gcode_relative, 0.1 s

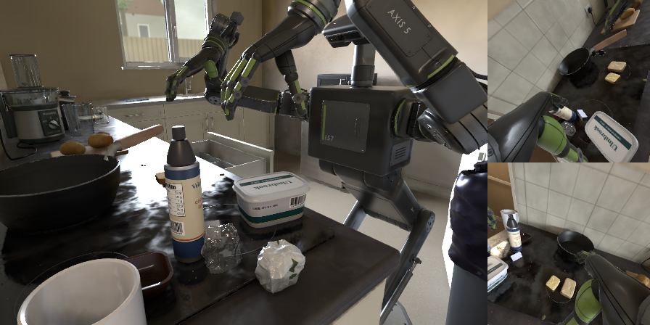R 500 -136 377, 6 35 -94, 100 -9 3, 96, tips 15 -32 111, 21 125 111, 4 126 112, -13 126 109, -30 122 87. L 547 157 381, 0 0 -100, -84 54 0, 96, tips 15 12 123, 21 -106 124, 4 -106 125, -13 -107 122, -28 -104 102. Camera 856 514 445, -56 -77 -31, -80 60 -2

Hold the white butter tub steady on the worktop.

T1 G91 G1 X-2.8 Y8.9 Z-8.7 A2.2 B-0.3 C-0.4 S96.0
T2 G91 G1 X-1.6 Y-0.9 Z-3.5 A0.0 B0.0 C-3.6 S96.0
